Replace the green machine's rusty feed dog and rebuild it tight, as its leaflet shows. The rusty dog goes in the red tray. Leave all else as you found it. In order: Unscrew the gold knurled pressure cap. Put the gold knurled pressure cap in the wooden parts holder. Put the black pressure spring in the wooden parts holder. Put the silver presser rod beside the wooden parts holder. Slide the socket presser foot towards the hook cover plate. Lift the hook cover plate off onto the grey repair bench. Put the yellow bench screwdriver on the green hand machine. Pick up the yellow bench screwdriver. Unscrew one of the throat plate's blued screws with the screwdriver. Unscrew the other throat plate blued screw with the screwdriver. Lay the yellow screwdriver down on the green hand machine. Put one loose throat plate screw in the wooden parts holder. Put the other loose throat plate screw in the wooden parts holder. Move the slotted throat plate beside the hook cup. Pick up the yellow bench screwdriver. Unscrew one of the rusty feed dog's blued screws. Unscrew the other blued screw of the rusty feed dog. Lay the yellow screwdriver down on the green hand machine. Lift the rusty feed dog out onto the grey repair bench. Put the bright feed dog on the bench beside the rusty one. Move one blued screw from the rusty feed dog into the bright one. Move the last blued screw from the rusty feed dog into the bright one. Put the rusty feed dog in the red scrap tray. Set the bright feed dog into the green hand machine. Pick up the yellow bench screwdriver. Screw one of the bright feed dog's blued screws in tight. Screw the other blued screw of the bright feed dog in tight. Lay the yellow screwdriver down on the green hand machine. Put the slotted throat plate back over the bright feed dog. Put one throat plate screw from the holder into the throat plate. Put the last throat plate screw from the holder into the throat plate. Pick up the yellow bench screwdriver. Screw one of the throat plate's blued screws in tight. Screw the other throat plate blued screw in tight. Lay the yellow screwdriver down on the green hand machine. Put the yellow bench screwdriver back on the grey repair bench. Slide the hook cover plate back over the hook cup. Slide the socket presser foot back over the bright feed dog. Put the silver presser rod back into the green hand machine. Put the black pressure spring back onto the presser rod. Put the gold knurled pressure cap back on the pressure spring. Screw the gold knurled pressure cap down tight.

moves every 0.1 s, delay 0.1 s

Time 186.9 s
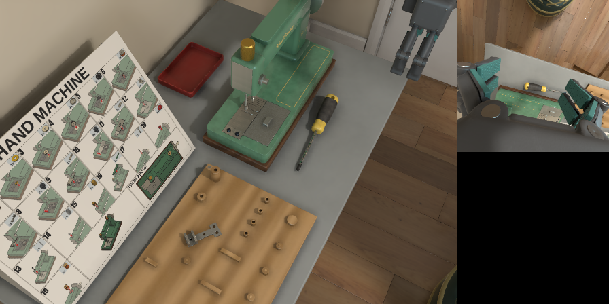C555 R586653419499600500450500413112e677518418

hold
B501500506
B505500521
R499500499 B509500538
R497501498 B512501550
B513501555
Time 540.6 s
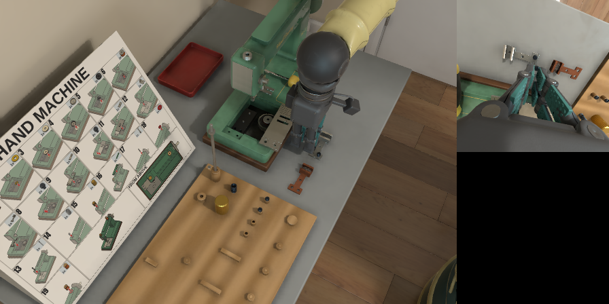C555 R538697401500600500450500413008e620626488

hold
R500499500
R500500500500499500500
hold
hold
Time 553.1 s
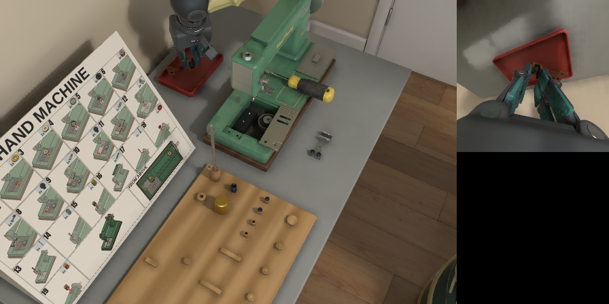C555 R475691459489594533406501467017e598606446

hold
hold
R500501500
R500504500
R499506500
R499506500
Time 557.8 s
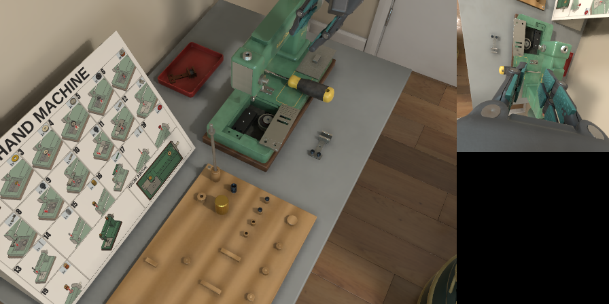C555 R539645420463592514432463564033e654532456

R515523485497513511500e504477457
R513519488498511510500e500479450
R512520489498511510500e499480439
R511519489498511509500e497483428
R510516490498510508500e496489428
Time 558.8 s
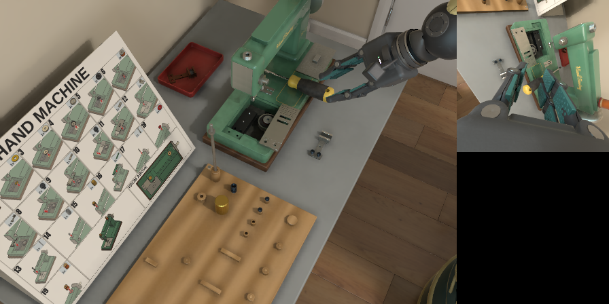C555 R551665409441576527477452585033e650522417

R513525487497514513500e469527535
R517532485496518517503e459534518
R515534488492519520500e454539509
R510534493488519523494
R507534500485518525500
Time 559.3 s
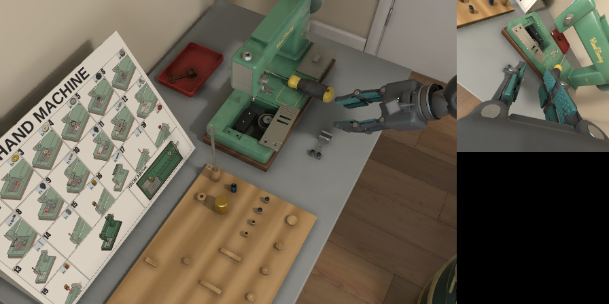C555 R558679402430560538516461591036e633536427

R503533506484516526493
R501528507486514523500
R501522505488512518500
R501513503493507511500
R501505502498503505500
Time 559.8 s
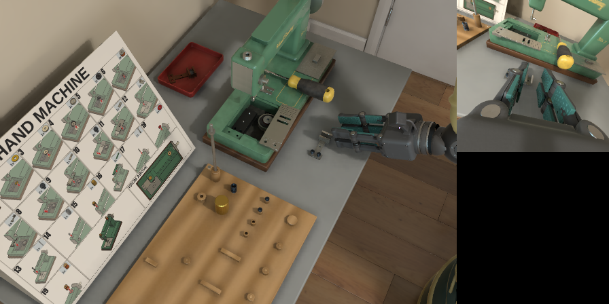C555 R559694405420540545549500587028e611566437

hold
hold
R494502502e499500497
R489504503500501500500e498502497
R488505503
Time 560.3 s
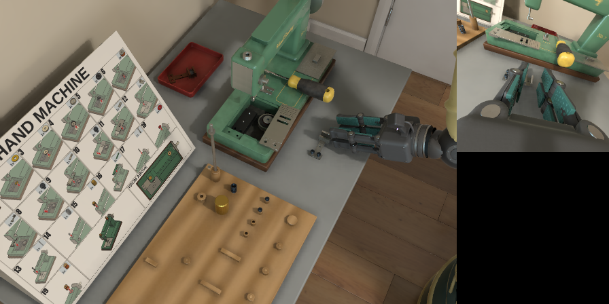C555 R557695406420539546550500587028e610567436

R490505503
R492504504
R494503503
R496502502
hold
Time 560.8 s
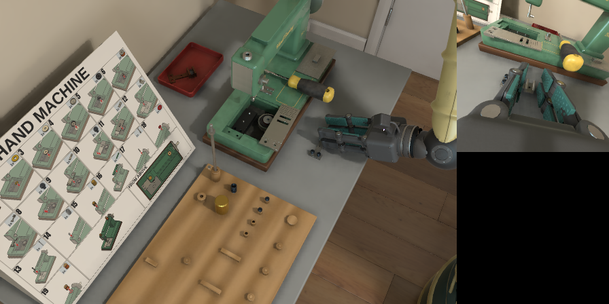C555 R553697407420539546550500587028e609569437

hold
R501500500500500500484
hold
hold
hold
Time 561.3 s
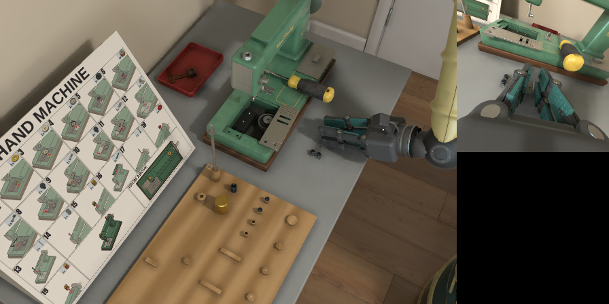C555 R553697407420539546550500587017e609569437

hold
R500500499500500500493
R500500499500500500504
hold
R500500500
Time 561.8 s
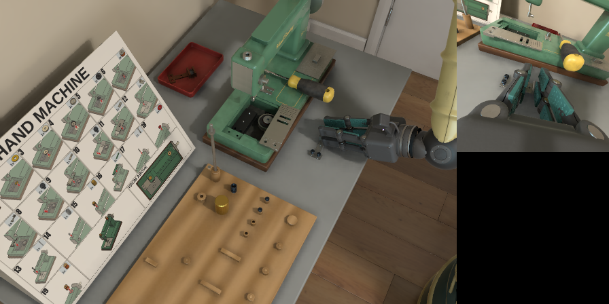C555 R553697407420539546550500587017e609569437

hold
hold
hold
hold
R500495500
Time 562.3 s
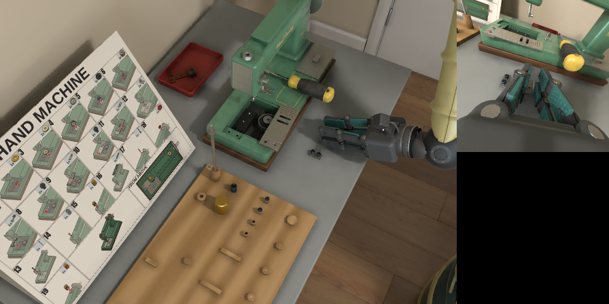C555 R553697407420539546550501587017e609569437

R500489500
R500482500
R499477500e514479502
R491472501499500500500e517477503
R481470503498500501500e518479508
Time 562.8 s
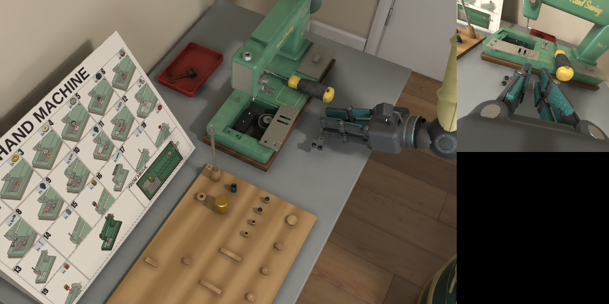C555 R552689408420539546550501587017e613563438

R468476505497500502500e513488511
R457484506496500503500e505498511
R453489506495500503500e500504510
R455493507496500502500e498508509
R464503509498499502500e494513507
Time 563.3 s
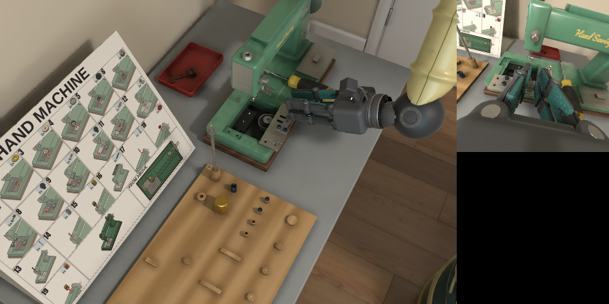C555 R529678411419539544551509586017e618559443

R473513510499499501500e490517505
R481514509e491515504
R487510507e494510503
R493504503e497505501
hold
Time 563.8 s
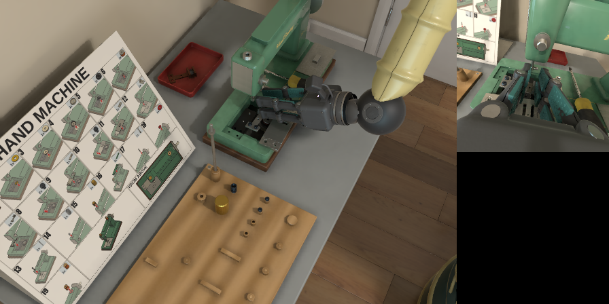C555 R519683416419539543550510586017e614566445

hold
R501500500
hold
hold
R495502502
R489505505
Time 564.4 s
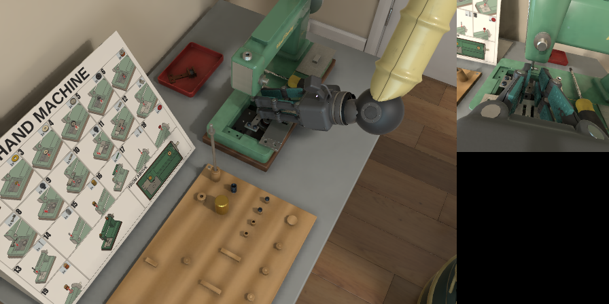C555 R519684416419539543550510586017e614566445

R487507506
R488505506
R488506507499500500500
R489507506
R494504503
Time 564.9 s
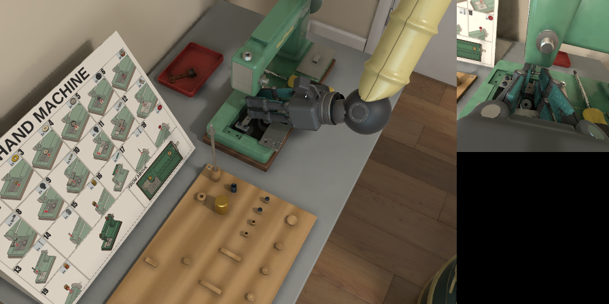C555 R513687418418539542550510586017e612570447

R499500501
hold
hold
R501500500
R501502500
R501503500
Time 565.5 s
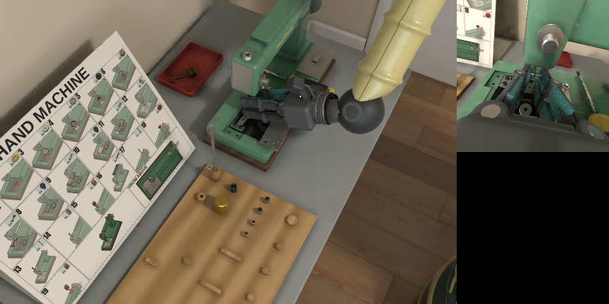C555 R512688419418539542550510586017e612571447

R500504500
hold
hold
hold
R501501500
hold
